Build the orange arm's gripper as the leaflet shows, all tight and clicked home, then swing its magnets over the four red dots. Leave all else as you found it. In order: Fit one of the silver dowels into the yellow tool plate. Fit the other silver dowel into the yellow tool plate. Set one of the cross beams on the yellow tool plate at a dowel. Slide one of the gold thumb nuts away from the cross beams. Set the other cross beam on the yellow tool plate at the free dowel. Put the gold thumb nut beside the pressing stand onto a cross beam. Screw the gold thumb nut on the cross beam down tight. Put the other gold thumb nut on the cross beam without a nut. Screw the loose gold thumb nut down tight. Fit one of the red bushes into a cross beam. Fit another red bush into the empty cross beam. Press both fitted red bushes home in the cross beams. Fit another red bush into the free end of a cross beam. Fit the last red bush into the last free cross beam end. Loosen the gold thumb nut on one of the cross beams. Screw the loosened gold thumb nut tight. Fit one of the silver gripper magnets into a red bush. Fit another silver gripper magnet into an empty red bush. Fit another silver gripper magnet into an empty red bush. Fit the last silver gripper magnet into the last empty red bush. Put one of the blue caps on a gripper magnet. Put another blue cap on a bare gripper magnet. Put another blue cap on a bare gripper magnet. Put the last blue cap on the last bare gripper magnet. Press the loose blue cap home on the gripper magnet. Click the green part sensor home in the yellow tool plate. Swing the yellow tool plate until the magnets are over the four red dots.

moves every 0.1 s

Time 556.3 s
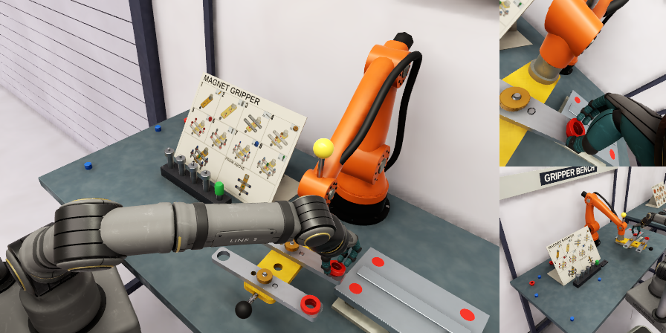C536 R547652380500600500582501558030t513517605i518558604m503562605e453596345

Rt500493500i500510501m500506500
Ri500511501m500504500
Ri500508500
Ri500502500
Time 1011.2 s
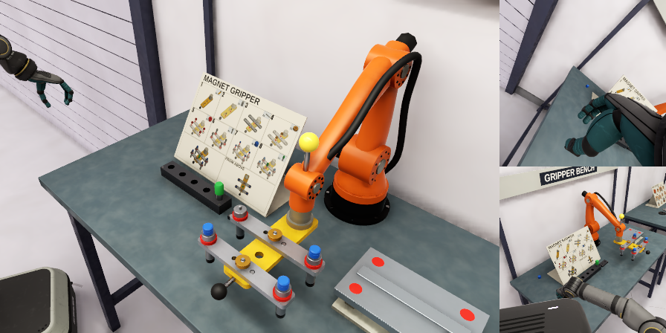C536 R359639521499600500587501550038t513514604i518564605m503565605e289592446

B527559429
B529562425
B531565421
B532568418
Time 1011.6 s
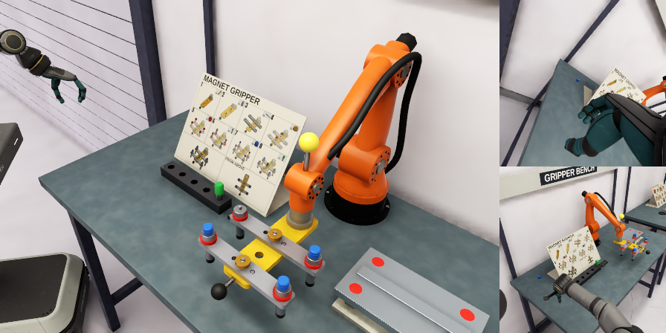C536 R369639527499600500596501529038t513514604i518564605m503565605e284592468

B533569416
B533569416
B533569417
B532568418
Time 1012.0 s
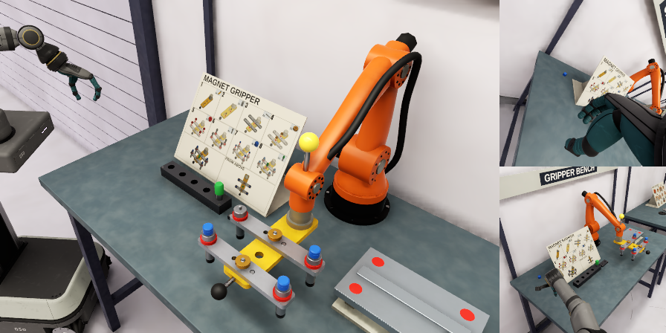C536 R380639532499600500600501505038t513514604i518564605m503565605e283592494

B531565421
B529562425
B527558430
B524554436
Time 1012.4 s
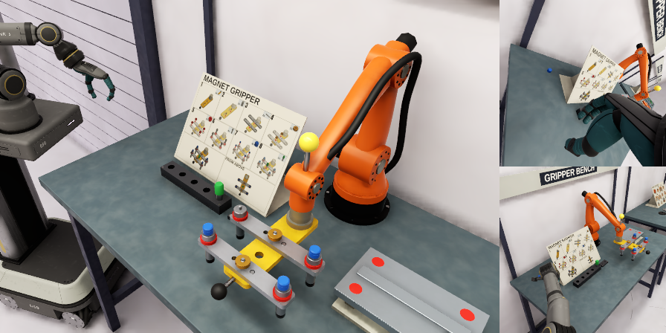C536 R391639533499600500599501484038t513514604i518564605m503565605e288592517

B522548443
B519542450
B515535458
B512528466
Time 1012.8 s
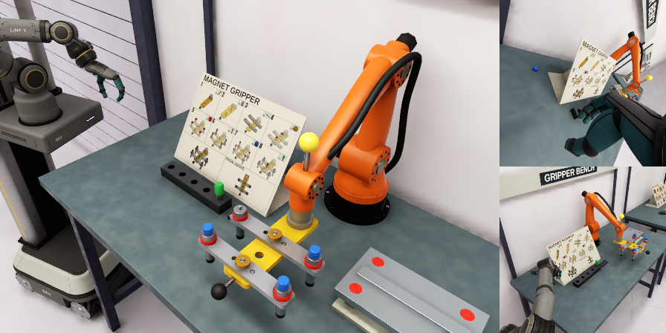C536 R398639533499600500595501470038t513514604i518564605m503565605e294592532

B508520476
B505512485
hold
hold
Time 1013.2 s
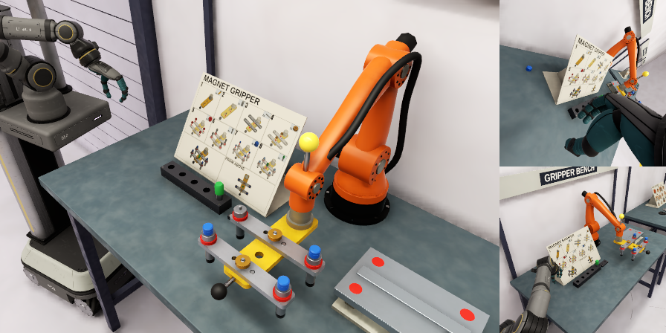C536 R401639532499600500594501465038t513514604i518564605m503565605e297592536

hold
hold
hold
R505503505500499500500
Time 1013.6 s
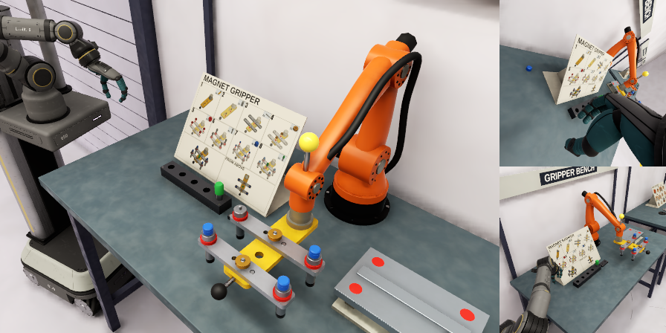C536 R400639532499600500594501465038t513514604i518564605m503565605e297592536

R510506511500497500500
R518511520500495500500
R524514526500494500500
R530518532500493500500e533487503
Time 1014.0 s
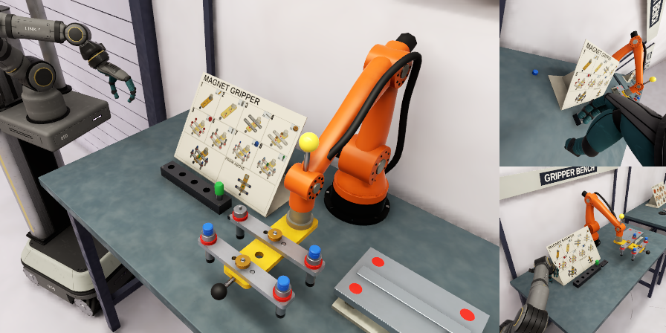C536 R406642539499600500595501470038t513514604i518564605m503565605e302589537

R535520536500492500500
R536521539500491499500
R536521540500491499500e543488512
R535522540500491499500
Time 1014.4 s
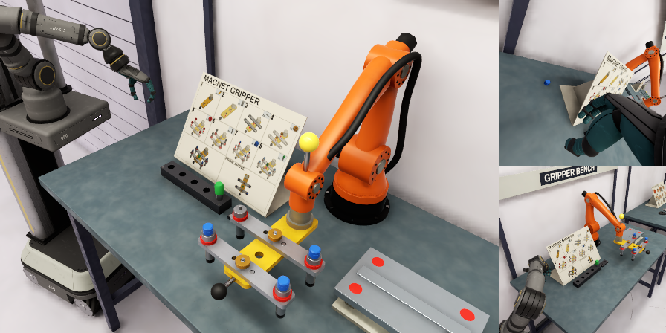C536 R418650552499600500598501480038t513514604i518564605m503565605e315584540

R536522539500491499500
R538522537500490499500e547498510
R539521535500491499500
R542522531500491499500
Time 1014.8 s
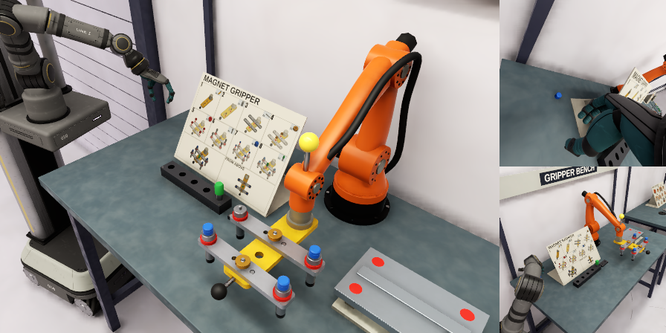C536 R428656563499600499599501489038t513514604i518564605m503565605e331583543

R543525525500493499500
R546528519500494499500
R547530515500494499500
R549530512500494499500
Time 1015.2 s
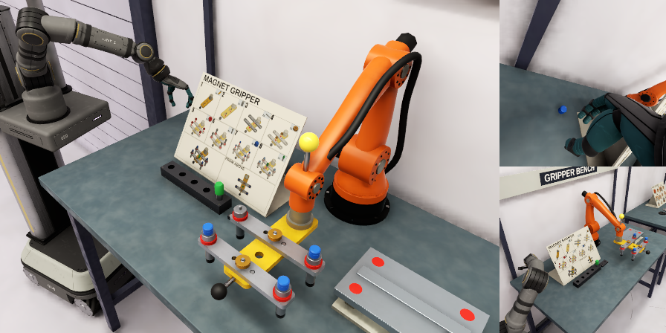C536 R445666571499600499600501498038t513514604i518564605m503565605e348590543

R549530510500494500500e549545490
R547531509500495500500
R544533508500495500500e542558490
R532532506e531556490
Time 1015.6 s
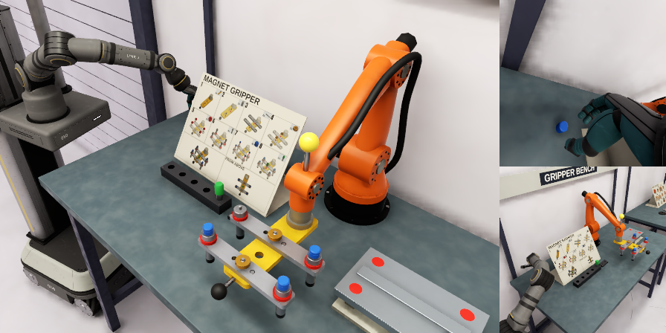C536 R460676575499600499600501505038t513514604i518564605m503565605e364605541

R520530503e520550488
R509525500
R503519499e505520494
R500512499500500499500
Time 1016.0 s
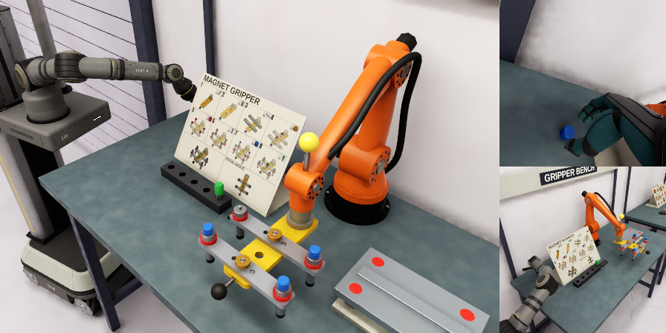C536 R464684576499600499600501505038t513514604i518564605m503565605e370618538

hold
hold
hold
hold
R499502500
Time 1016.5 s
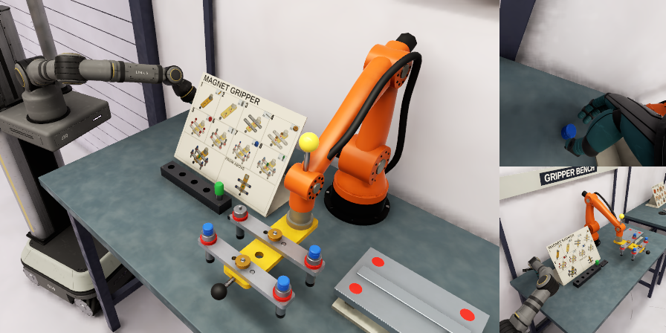C536 R464685575500600499600500505038t513514604i518564605m503565605e370620537

R499504500
R499507501
R499508501
R499509501
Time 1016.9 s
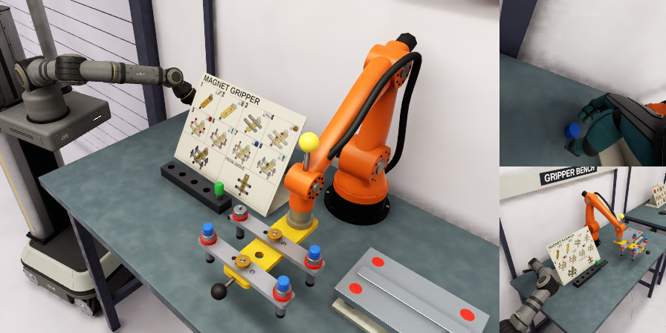C536 R464688576500600499600500506038t513514604i518564605m503565605e370620537

R499508500e501507498
R499507499
R499505499
hold
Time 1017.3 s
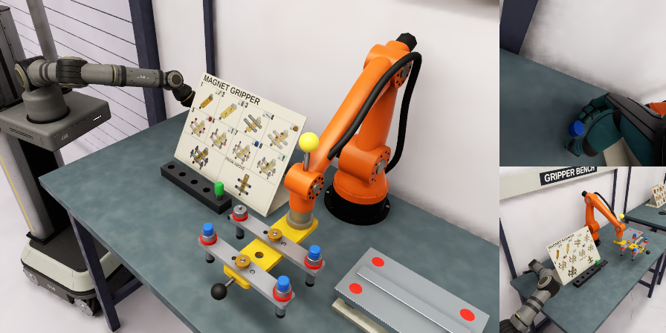C536 R463690576500600499600500505038t513514604i518564605m503565605e370622537

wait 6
R499499500
hold
hold
hold
Rt500503500i500498500m500497500
Rt500506500i500496500m500495500
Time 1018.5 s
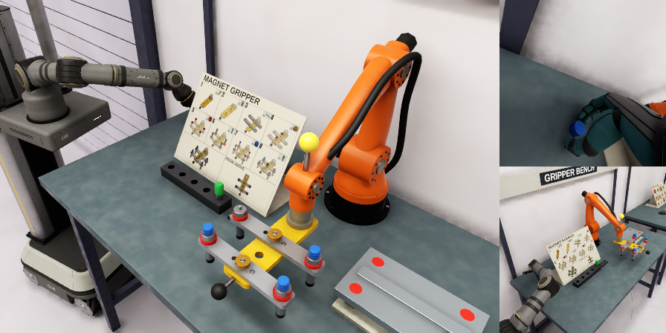C536 R463690576500600499600500506037t513514604i518564605m503564605e370622537

hold
Rt500505500i500496500m500495500
Rt500504500i500496500m500495500
Rt500504500i500496500m500495500
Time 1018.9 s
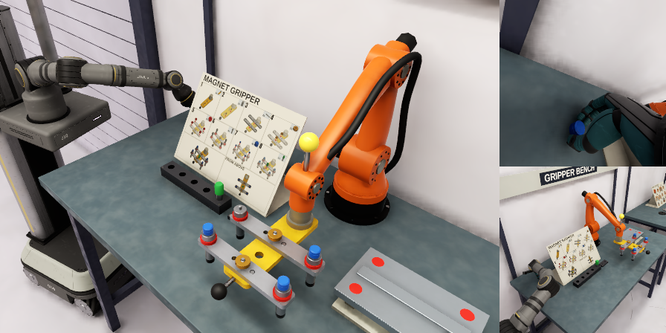C536 R463690576500600499600500506026t513520605i517559605m503558605e370622537

Rt500504500i500496500m500495500
Rt500504500i500496500m500495500
Rt500504500i500496500m500495500
Rt499500500i500496500m500497500
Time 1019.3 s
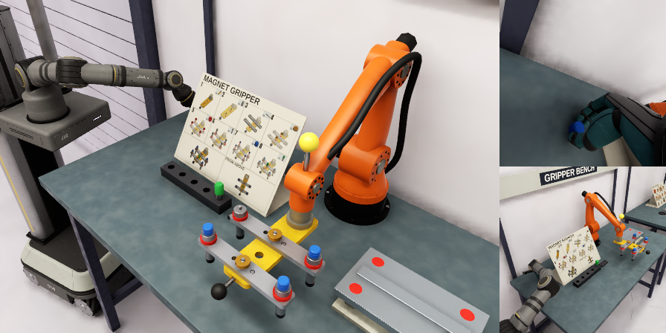C536 R463690576500600499600500506018t513524605i517555605m503553606e370622537

Rt500501499i500501500m500499499
Rt500506498i500499499m501499499
Rt501511497i500497499m501498499
Ri500495499m500497499
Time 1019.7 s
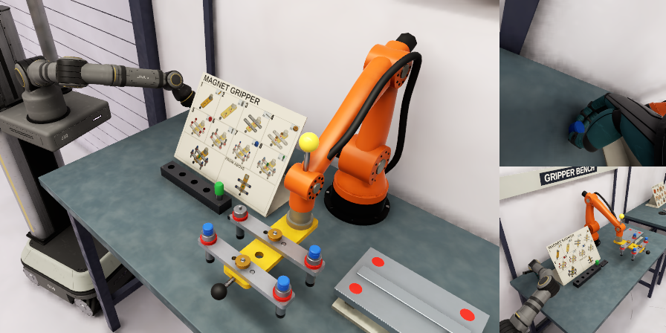C536 R463690576500600499600500505017t513525604i518555605m504553605e370622537

Rm500496499
hold
hold
R500491499m500496498
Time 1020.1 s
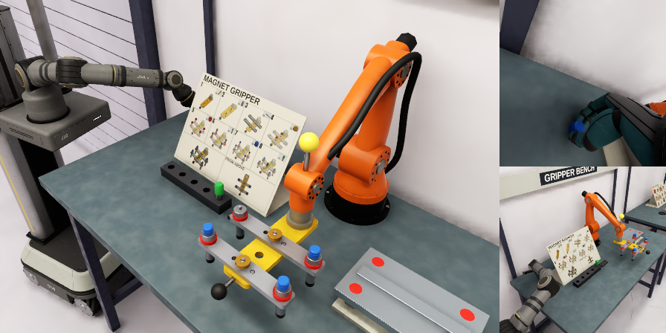C536 R463690576500600499600500506016t513525604i518554605m503553606e370622537

R500482498
R497470497
R492463496
R480460494500502500500
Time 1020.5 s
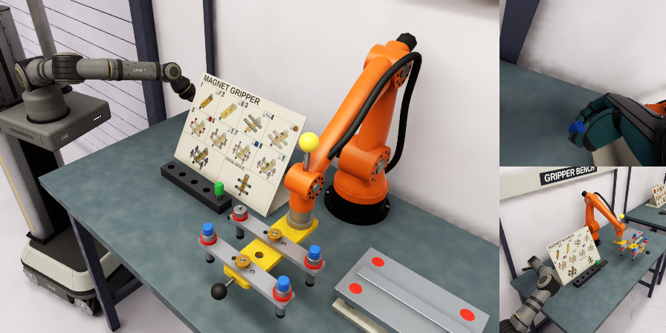C536 R462681575500600499600500505016t513525604i518554605m503553605e368619536

R468460492500505500500
R458462491500507500500
R453464491500508500500
R450467489500507501500e456469487
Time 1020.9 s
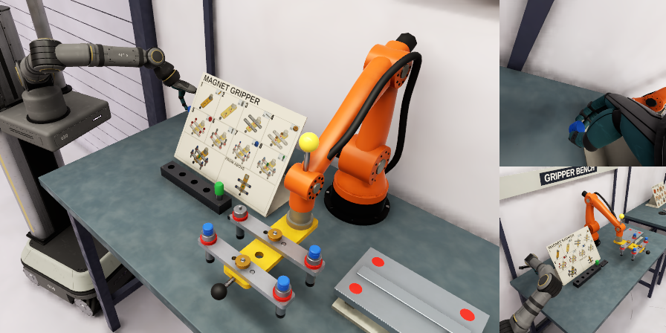C536 R449668572501600499600499498015t513525604i518554605m503553605e357607532

R449469487500508501500
R450470482500508501500
R453471477500509501500
R457470469500510501500e449486492
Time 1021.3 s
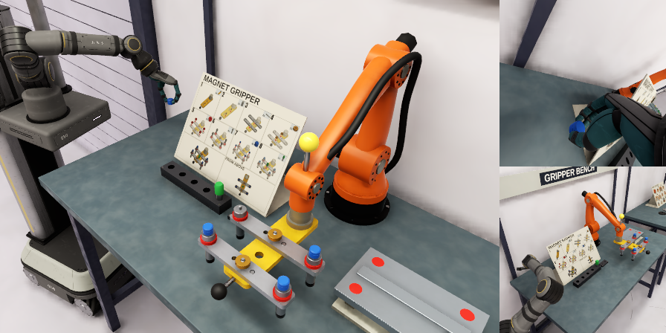C536 R435659568501600499599499490015t513525604i518554605m503553605e341598528

R461469463500511501500
R463469459500511501500
R464470457500512501500e452501493
R464472457500512500500
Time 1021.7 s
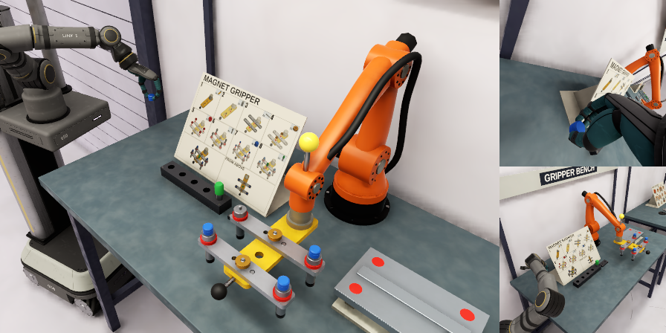C536 R421648553500600499597499476015t513525604i518554605m503553605e324596526

R465473456500512500500
R465473456500512500500e458508497
R466473457500512501500
R471475461500510501500
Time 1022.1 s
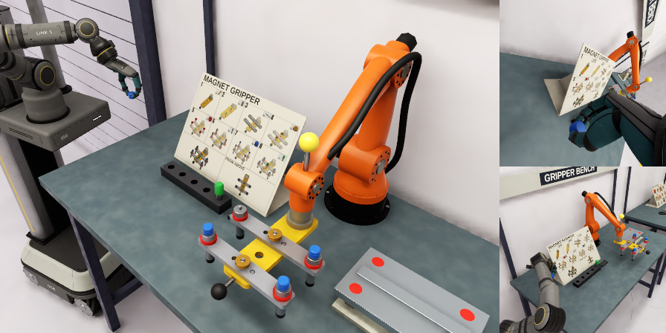C536 R409639539500600499593499463015t514526604i518554605m503553605e310598525

R477478468500509501500
R484483476500506500500e484505501
R489488482500505500500
R494493489
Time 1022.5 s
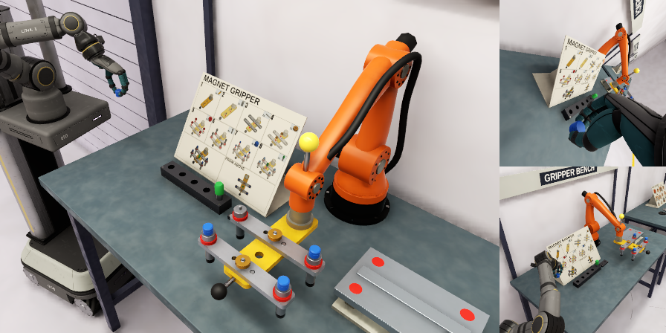C536 R404634531500600499590499456015t514526604i518554605m503553605e303600525

hold
hold
hold
Rt500508498i499495498
hold
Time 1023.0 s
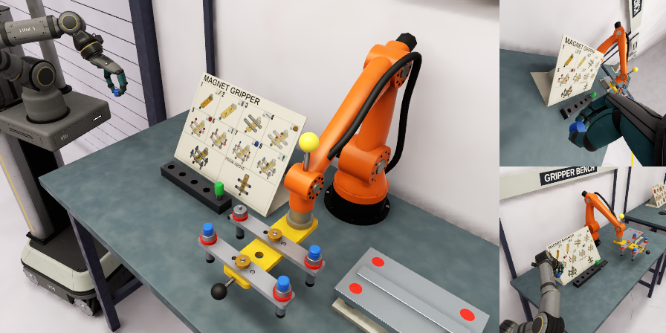C536 R403633530500600499590499456015t513526604i518554605m503553605e302600525

hold
R501500500t499505499i500497499m501498499
hold
hold
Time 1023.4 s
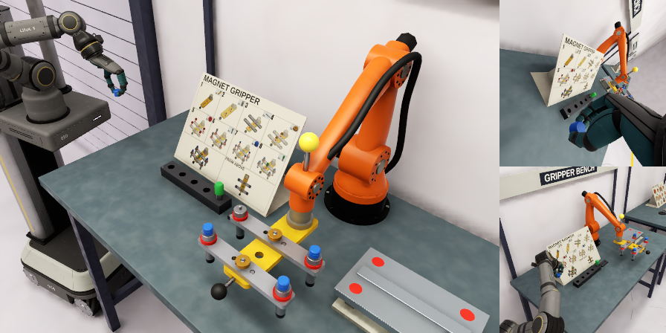C536 R404633531500600499590499456016t513525604i517553604m503553605e302600525

Rm500498500 B499499502
B498494507
R500500499 B495486516
B493477525
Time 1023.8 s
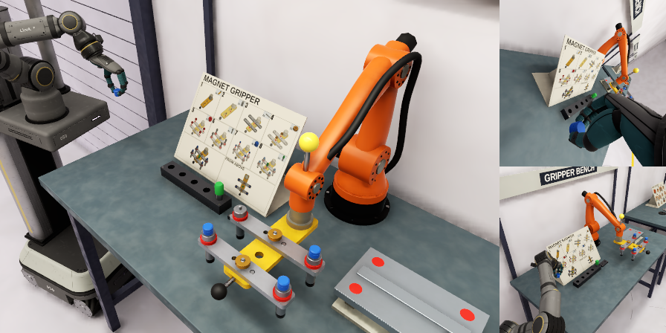C536 R403633531500600499591499458016t513525604i518553604m503553605e302600524

B490470534
B488462543
B486456551
B485449558
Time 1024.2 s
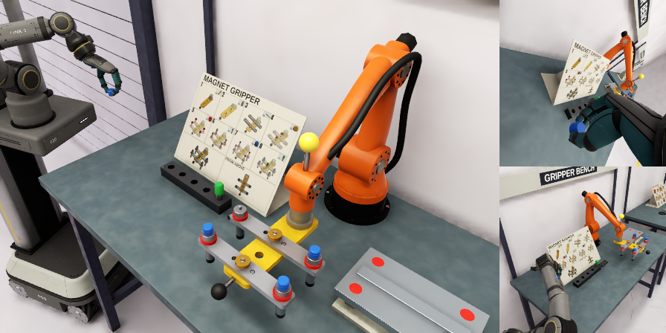C536 R397633532500600499595499468016t513525604i518553604m503553605e298600513

Rt501506499i500498500m500497499 B484444564
B482438570
B481434574
B480431578
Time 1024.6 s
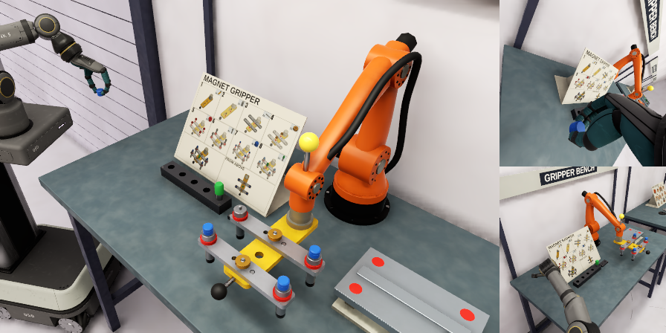C536 R388633531500600499599499487016t513525605i518554605m503553605e294600494

B480428581
B480426584
B480425584
B480426584
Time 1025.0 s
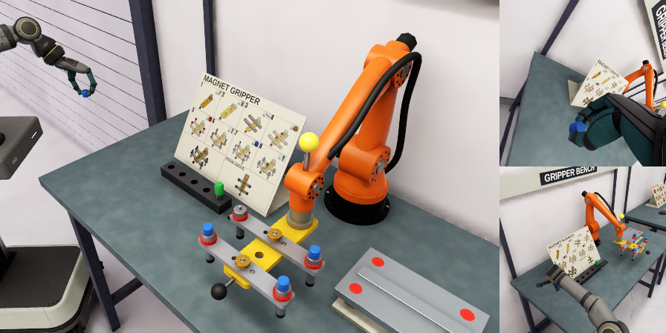C536 R378633528501600499600499510016t513525605i518554605m503553605e295600470

B480427583
B481429581
B481432577
B482436572
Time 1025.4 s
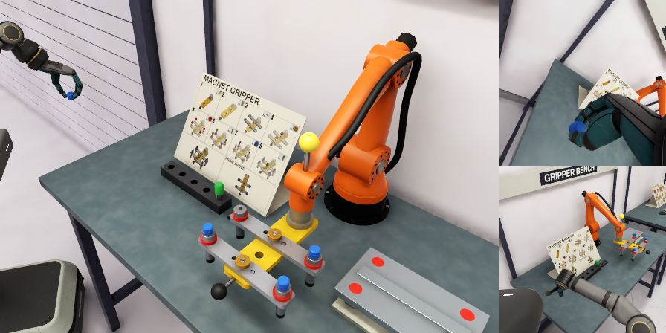C536 R369633524501600499595499530015t513525605i518554605m503553605e301600448

B483441567
B484446562
B485452556
B487458548
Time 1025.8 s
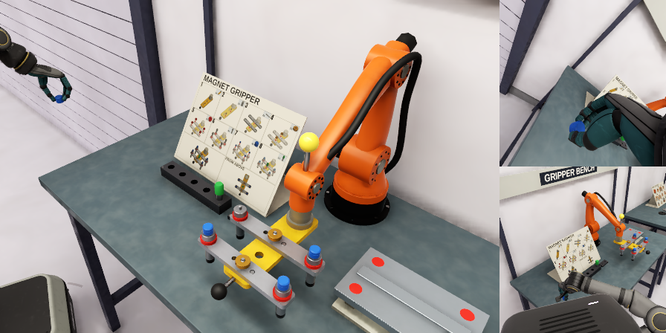C536 R362633518501600499587499548015t513525605i518554605m503553605e309600432

B489465539
B491473531
B494481522
B496489513
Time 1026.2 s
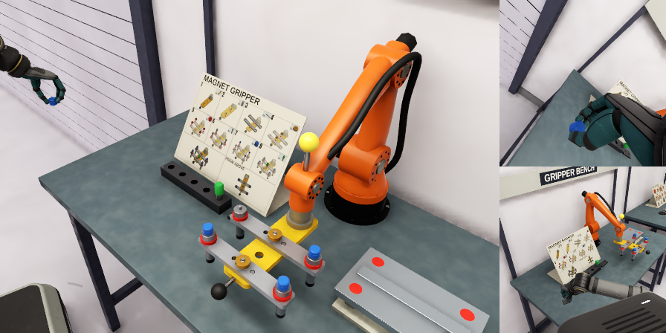C536 R359633514501600500583499556015t513525605i518554605m503553605e314600424

B499494505
B502493501
B505487500
B507478500
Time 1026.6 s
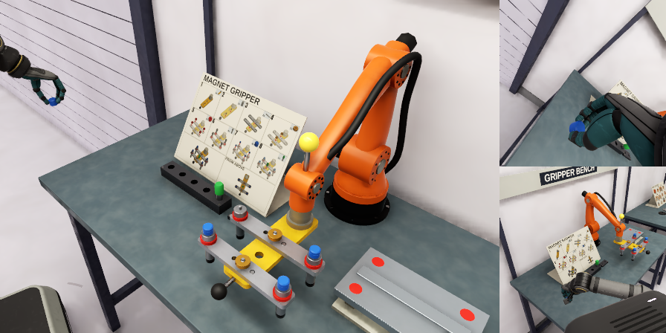C536 R360633513501600499582499557015t513525605i518554605m503553605e317600422

B510470500
B513462500
B515455500
B517448501
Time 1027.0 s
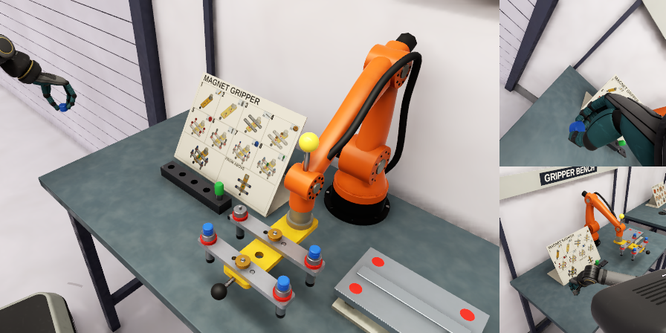C536 R370633505501600499582499557015t513525605i518554605m503553605e328600413

B519442501
B521437501
B523433501
B524430501
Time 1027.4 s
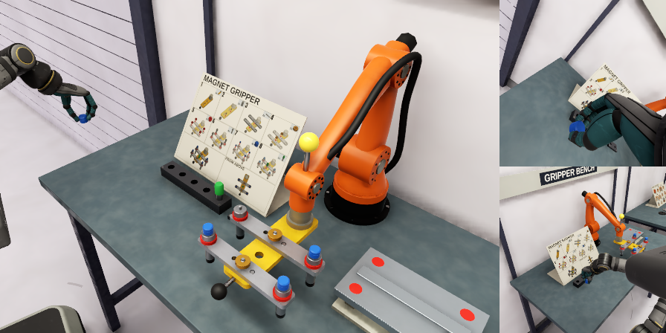C536 R390633490501600499582499557015t513525605i518554605m503553605e349600396

B524428501
B524428501
B524428501
B524429501
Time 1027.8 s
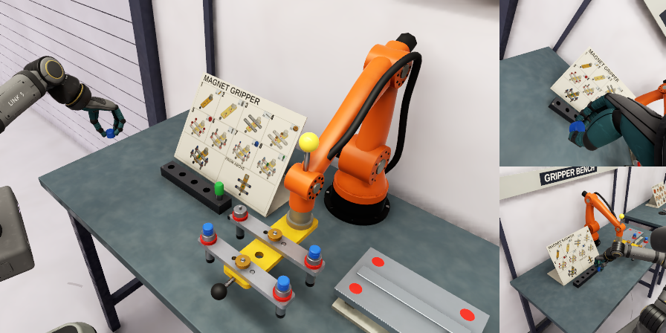C536 R417633469501600500582499558015t513525605i518554605m503553605e373600378

B523431501
B522434501
B520438501
B519443501
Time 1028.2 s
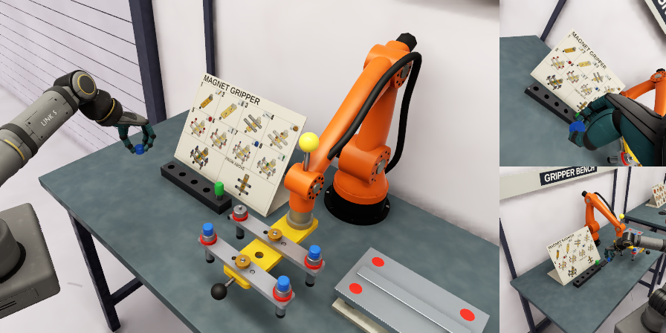C536 R439633452501600500582499558015t513525605i518554605m503553605e396600360

B517449500
B515456500
B512463500
B509471501
